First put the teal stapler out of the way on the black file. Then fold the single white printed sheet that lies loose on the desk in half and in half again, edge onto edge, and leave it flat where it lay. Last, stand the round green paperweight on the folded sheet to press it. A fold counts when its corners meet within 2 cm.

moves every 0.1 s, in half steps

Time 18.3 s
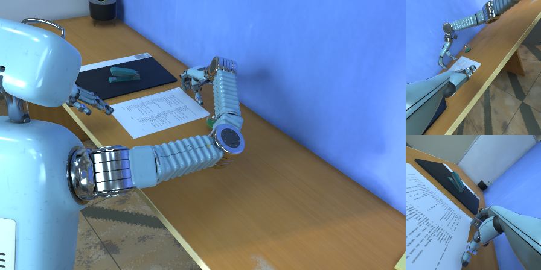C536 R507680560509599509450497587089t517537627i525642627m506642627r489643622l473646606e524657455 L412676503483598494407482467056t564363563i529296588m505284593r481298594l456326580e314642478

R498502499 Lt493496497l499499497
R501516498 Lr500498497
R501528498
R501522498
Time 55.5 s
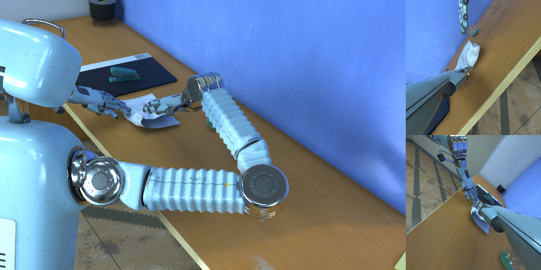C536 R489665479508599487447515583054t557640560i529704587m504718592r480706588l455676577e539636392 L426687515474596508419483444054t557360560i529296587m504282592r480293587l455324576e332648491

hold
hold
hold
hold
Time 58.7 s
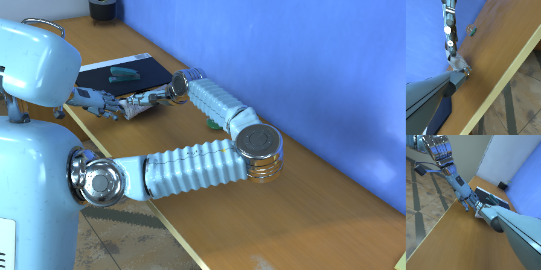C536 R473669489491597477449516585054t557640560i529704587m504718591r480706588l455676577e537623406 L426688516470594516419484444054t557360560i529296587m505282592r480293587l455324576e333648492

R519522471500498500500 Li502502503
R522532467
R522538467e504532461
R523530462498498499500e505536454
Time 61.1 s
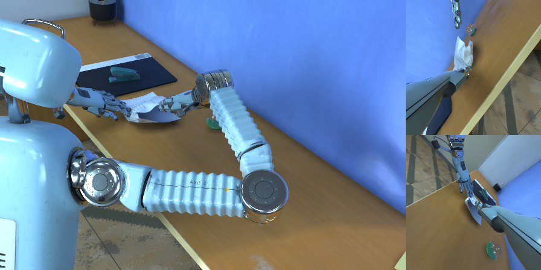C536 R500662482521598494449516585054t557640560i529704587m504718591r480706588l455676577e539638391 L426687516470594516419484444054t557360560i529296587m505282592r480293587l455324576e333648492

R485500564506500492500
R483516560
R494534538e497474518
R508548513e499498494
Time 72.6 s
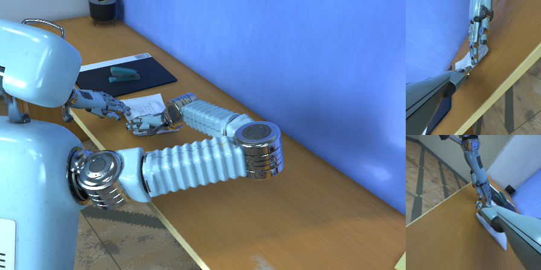C536 R476688490509599488441515579054t557640560i529704587m506718591r480706588l456675576e537621406 L427688514469594512427484433054t557360560i530296586m505282591r480293587l455324576e338649494

R519502521498490499500 L509502494498480503500i499502503
R517502520498490499500m498498503 L509502494499482502500
R514500518498492499500 L508502496499486502500
R510500513498494499500m498498503 L507502498498490503500
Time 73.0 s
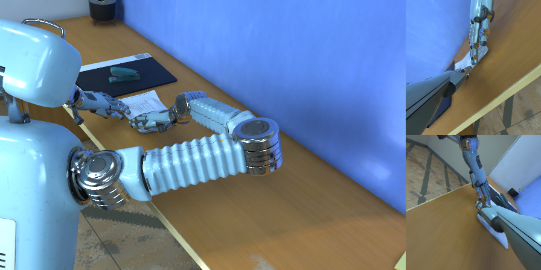C536 R479688494510599489435515575054t557640560i529704587m505717592r480706588l456675576e536620409 L429688513468594508436484425053t557360560i529296587m504282591r480293587l455324576e345650496

R507502508 L504502498498492503500
R505502504 Li500501503
R503502502498500499500m498499503
hold
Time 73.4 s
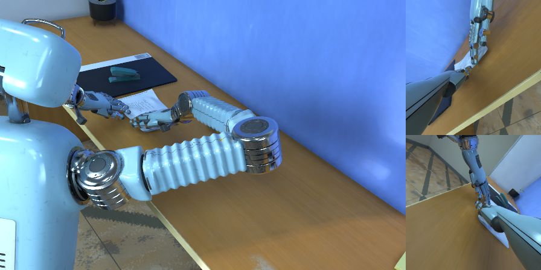C536 R480688495510599489434515574054t557640560i529704587m504718592r480706588l456675576e536620410 L430688512467594507438484423054t557360560i529296587m504282591r480293587l455324576e347650497

hold
hold
R492482497497510498500m500498502
R485466496498518496500
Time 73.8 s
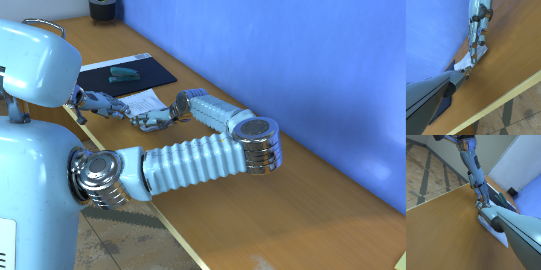C536 R479685494510599488438516577053t557640560i529704587m503716595r480706588l456675576e536620409 L430688512467594507438484423054t557360560i529296587m504282591r480293587l455324576e347650497

R482472504504520488500m501500499 Lm501500501
R481486509509520482500m501502497
R480492513511520478500
R479494515512520477500
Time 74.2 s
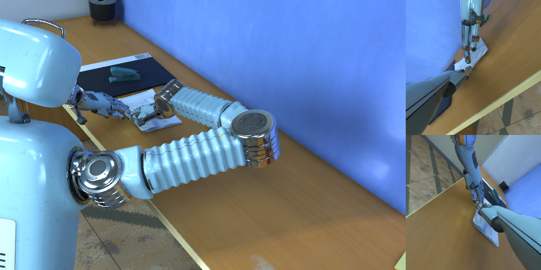C536 R476682497522597492454518587054t557640560i529704587m504718592r480706588l456675576e535618413 L430688512467594507438484423054t557360560i529296587m505282591r480293587l455324576e347650497

R479498515514520478500 Lm500501500
R480502513513518480500
R486514509508512486500
R494526505
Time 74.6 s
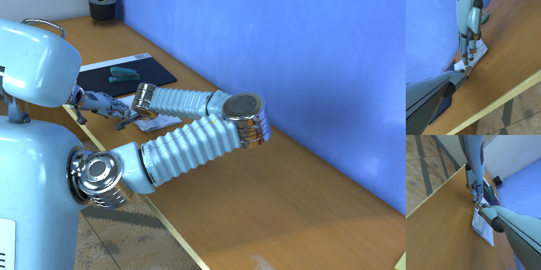C536 R473683499533594496466516593054t557640560i529704587m504718592r480706588l456676576e531615423 L430688512467594507438484423054t557360560i529296587m505282591r480293587l455324576e348650497

R499530502
R498526499 L498500499
R498514499 L492484497i501502503
L485466496
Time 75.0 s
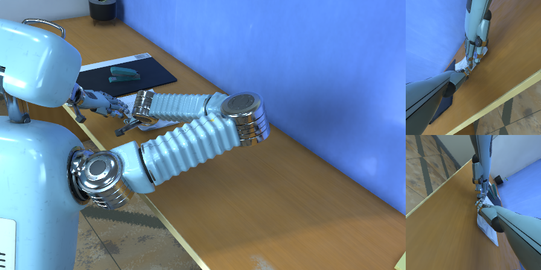C536 R473688500533594496466516593055t557640560i529705586m504718591r480706588l456675576e531615426 L429685512467594506438483424053t557360560i529297589m505283591r480293587l455324576e347649497

Ri500499501 L476468505496510499500i501500500
Ri500499502 L468482516491522496500i500499498
L461492526488528493500i500498498
L459494529488530493500
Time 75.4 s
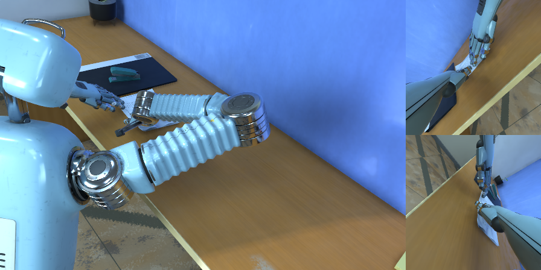C536 R473688500533594496466515593055t557640560i529705586m504718591r480706588l456675576e531615425 L422682516470595505425480437054t557360560i530295587m505283591r480293587l455324576e335646492

L460496530488530493500
Ri501499502m501499501 L460496530489528492500i500499498e441490462
Rm500499501 L459496529489528492500i500499497
Ri501499503 L459494529489528492500
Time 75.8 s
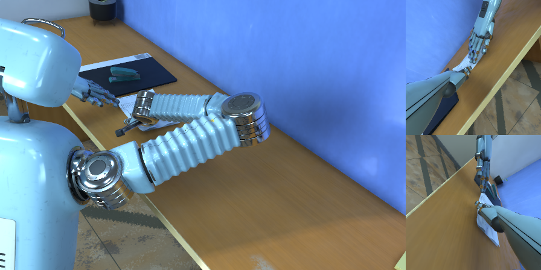C536 R473688500533594496466515593054t557640560i529705586m504718592r480706588l456676576e531615425 L413681522477597502412480457053t557360560i529296588m505283591r480293587l455324576e322645484

L459496532488528493500
Ri501498503 L462496531488528493500i500499498
Ri501500500 L463496530490526493500i500498496
Ri501499500 L467498525492522494500i500498496
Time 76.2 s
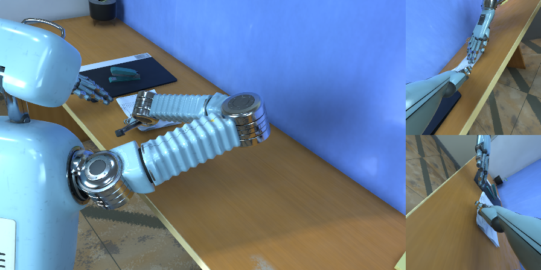C536 R473688500533594497466515593055t557640560i529705586m504718592r480706588l456675576e531615425 L405680529483598498404483479053t557360560i529297590m505283591r480293587l455324576e319646482

Ri501498502 L480498513494514498500
L495500504497504500500
Ri501498503
hold
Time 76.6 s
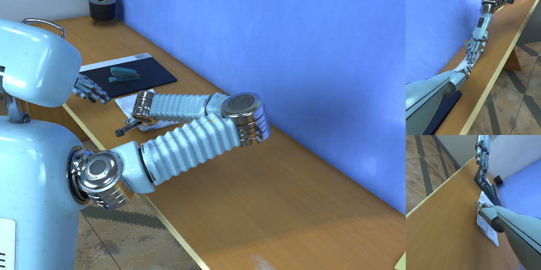C536 R473688500533594496466515593054t557640560i529704586m504718592r480706588l456676576e531615425 L404680530483599497403483483053t557360560i529297590m505283591r480293587l455324576e319647482

Rm500501500
Ri501498503 L499502502
L498516513
Ri500498504m500501498 L498528526
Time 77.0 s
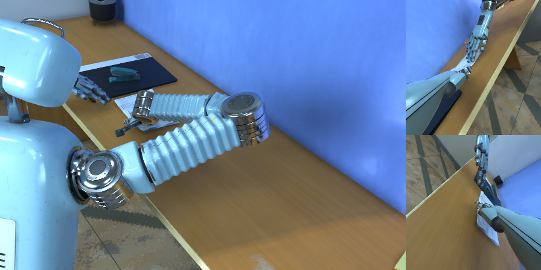C536 R473688500533594496466515593054t557640560i529704586m504719591r480706588l456676576e531615425 L403682532483598497403483483053t557360560i529297590m505283591r480293587l455324576e320648483

Rm500501497 L504530525
L510524517
Ri501498503 L514516511
Rm500501497 L517506510
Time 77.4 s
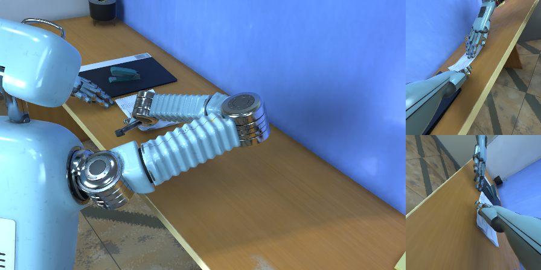C536 R473688500533594497466515593054t557640560i529704587m504718593r480706588l456675576e531615425 L405687535483598496403482483053t557360560i529297590m505283591r480293587l455324576e323651485

L517500510m500501502
Ri501499502 L518500509m500500501
L518498509500502500500m500500502
Rm500501495 L519496511500504500500m500499500
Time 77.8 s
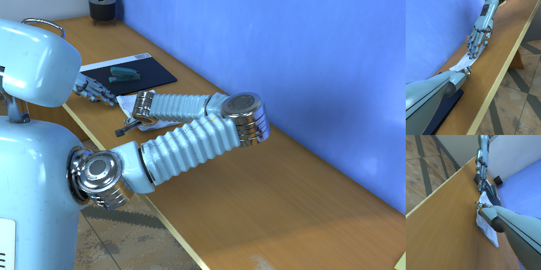C536 R473688500533594497466515593054t557640560i529704588m504717593r480706588l456676576e531615425 L410687538483598497403483484053t557360560i529297590m505282592r480293587l455324576e327652487

L520494513500506500500
Ri501499502m500502493 L520494513502508501500m500500498
Rm501500500 L522492514503508500500m500498497
Ri501499502m500499503 L520492513500508500500
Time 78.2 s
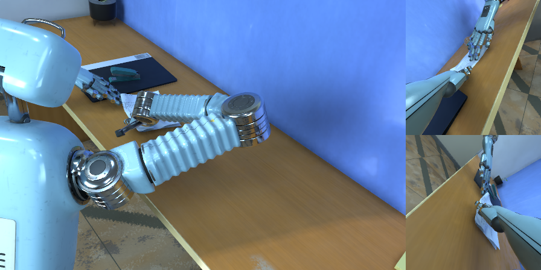C536 R473688500533594497466515593055t557640560i529704587m505719589r480706588l456676576e531615425 L414685541483598498402483489053t557360560i529297590m505282593r480293587l455324576e333652491

L512492507500506500500m500499497
Lm500498496
hold
Lm500499497
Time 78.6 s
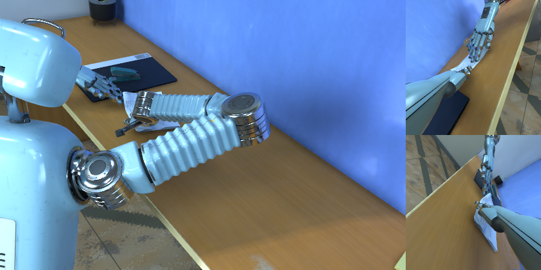C536 R473688500533594497466515593054t557640560i529704587m504717591r480706588l456676576e531615425 L415685541483598498402483491054t557360560i529297590m505281591r480293587l455324576e335651492

Lm500498496
Lm500498497
Lm500499497
Lm500499497
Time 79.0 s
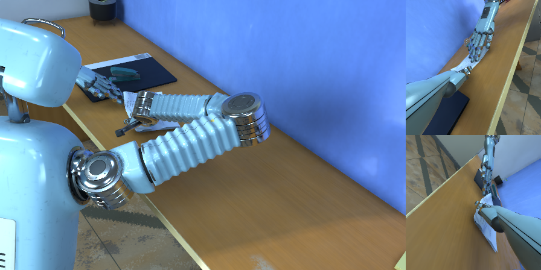C536 R473688500533594497466515593054t557640560i529704587m504717591r480706588l456675576e531615425 L415685541483598498402483491053t557360560i529297590m505282591r480293587l455324576e335651492

Lm500501501
Ri500498503
hold
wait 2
R501484498
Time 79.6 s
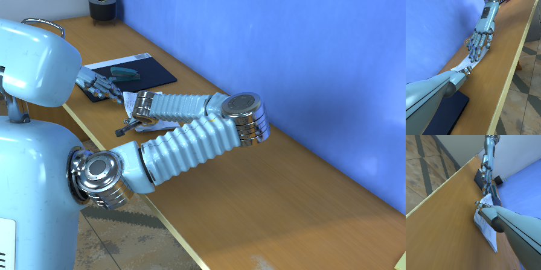C536 R473688500533594496466515593054t557640560i529704587m504717591r480706588l456675576e531615425 L415685541483598498402483491053t557360560i529297590m505282591r480293587l455324576e335651492

R503468500497498500500i501498503
R507470500492492507500i501500500
R510482500488486516500i500501498
R513490502486484522500
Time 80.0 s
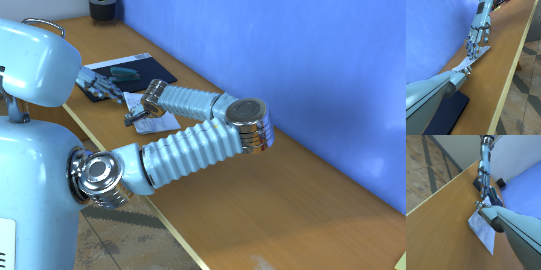C536 R474683499525596492457518589053t557640560i530703588m504717591r480706588l456676576e533615420 L415685541483598498402483491053t557360560i529297590m505282591r480293587l455324576e335651492

R513492502485482524500 Li500499497
R513492502485482521500i500501499
R513494502486482522500 Li500498496
R515494504485482524500 Li500498495
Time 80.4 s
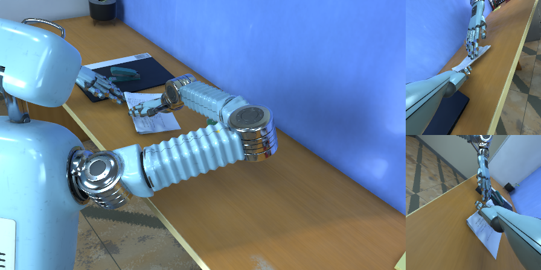C536 R476681500512598485444519580054t557640560i529704587m504717592r480706588l456676576e534617416 L415685541483598498402483491053t557360560i529298592m505282591r480293587l455324576e335651492

R515496504483482522500
R513496502485482521500
R512498501486484522500
R507506500490488517500
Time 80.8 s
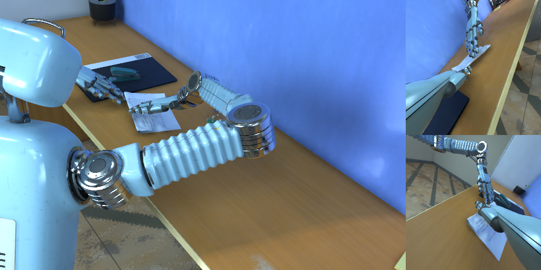C536 R479681500497596474429517569054t557640560i529704587m504717591r480706588l456676576e534618419 L415685541483598499402483491053t557360560i528298592m505282591r480293587l455324576e335651492

R504518501493492510500 Li501497495
R503524500
R501526498499500502500 Li501497495
R498524499 Li500498496
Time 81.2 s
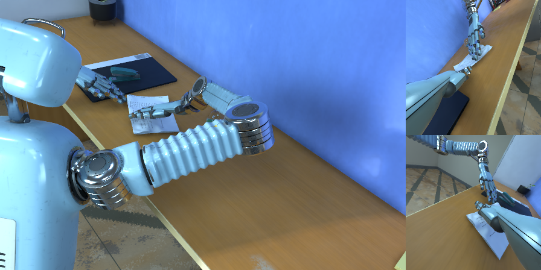C536 R479686500494596471427516566054t557640560i529704587m504717591r480706588l456676576e533618422 L415685541483598498402483491054t557360560i529295587m505282591r480293587l455324576e335651492

R500522500 Li500498496
R500514500 Li500499497
hold
hold
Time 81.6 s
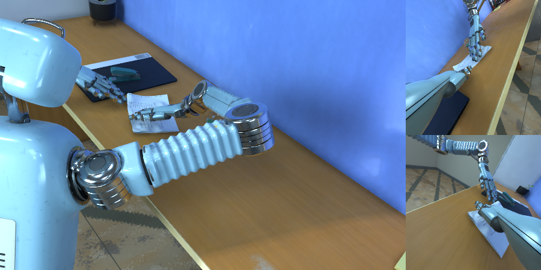C536 R479688500493596473427514567055t557640560i529704587m505719590r481707586l456676576e533619422 L415685541483598498402483491053t557360560i529296589m505282591r480293587l455324576e335651492

R500506497m499499503 Li500499498
Rr499499503 L500500500i500498496
Rm499498504r499498503 L500502507500504500500
Rr499498504 L501504516500510500500
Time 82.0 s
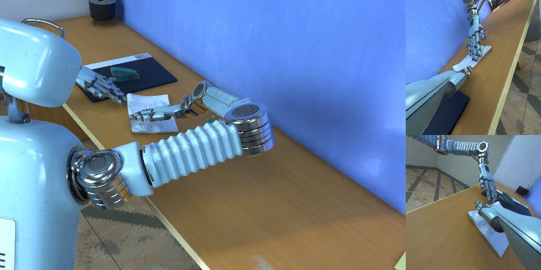C536 R479688500493596474427513567055t557640560i529704587m505719590r481707586l456676576e533619422 L415685542483598499402483493053t557360560i529297589m505282591r480293587l455324576e336651492

Rm499497505 L501506518500512500500i500499497
Rr498498504 L504506518500512500500
Rr498497504 L507504518500512500500i501498496
Rm499497505 L510500517500512500500i501498495
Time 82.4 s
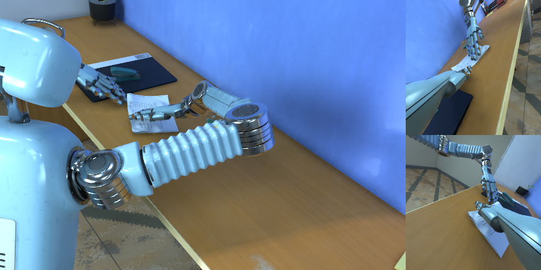C536 R479688500493596474427513567055t557640560i529704587m505719590r480707587l456676576e533619422 L416686546483599500401483503053t557360560i529297591m505282591r480293587l455324576e342652495

L510500517502510501500
L510500517502510501500
Rm499497505r499498504 L510500517502512501500
L509500514500510500500
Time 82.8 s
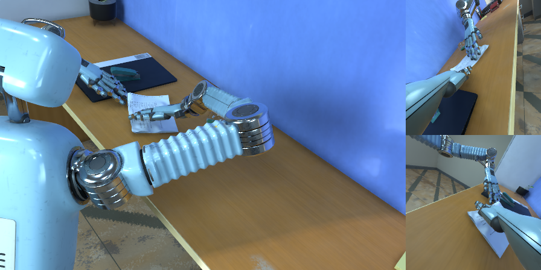C536 R479688500493596474427513567054t557640560i529704587m504718591r480706587l456676576e533619422 L419686550483598502402483512053t557360560i529298592m505282591r480293587l455324576e350650498

L507500508500506500500
Li500497495
Rm499497506r499497504
Li500497495
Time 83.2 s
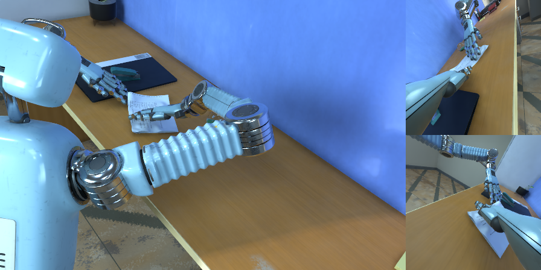C536 R479687500493596474427513567055t557640560i529704587m504718591r480706587l456676576e533619422 L419686551483598502402483513054t557360560i529296588m505282591r480293587l455324576e352649498

Li500498496
Rm500496505r498498504 Li500499497
hold
L500496500
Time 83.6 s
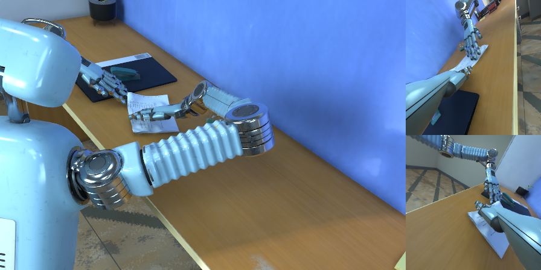C536 R479687500493596474427513567054t557640560i529704587m505717592r480706588l456676576e533619421 L419686551483598502402483513053t557360560i529297589m505282591r480293587l455324576e352650498

L500490500i500499498
L503484500i501498496
L503482500
L502480497
